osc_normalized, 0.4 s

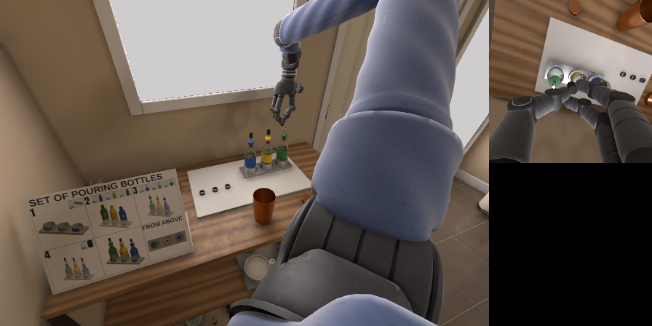R 451 -934 287, -2 14 -99, 41 90 12, 0, tips 0 -11 175, 15 16 178, -15 0 174. Base. Head -57 36. Camera 101 -84 704, 44 -67 -59, -84 -54 0

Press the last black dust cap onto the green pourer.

[-0.035, -0.177, -0.064, 0.016, -0.001, -0.009, 1.00, 0.000, 0.000, 0.000, 0.000, 0.000, 0.000, 0.000, 0.000, 0.000, 0.000, 0.000, 0.000, 0.000, 0.000]
